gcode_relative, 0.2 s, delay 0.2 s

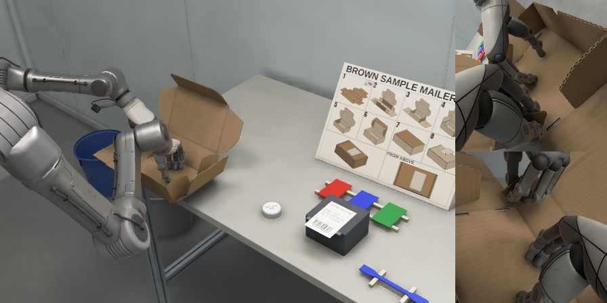R 588 -25 818, 0 0 -100, 85 53 0, 44, tips 14 21 134, 25 82 135, 7 81 135, -11 83 131. L 628 106 846, 22 0 -98, 1 100 0, 0, tips 17 -43 134, 27 -56 135, 6 -57 134, -12 -56 131. Base. Camera -249 -1177 1846, 56 60 -57, 69 -72 -8

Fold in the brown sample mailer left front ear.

T1 G91 G1 X0.0 Y0.0 Z0.0 A0.0 B0.0 C0.0 S45.7
T2 G91 G1 X-3.8 Y-0.1 Z-3.6 A-0.1 B-4.2 C0.0 S0.0
T2 M100 (middle) 0.4 -0.3 1.0
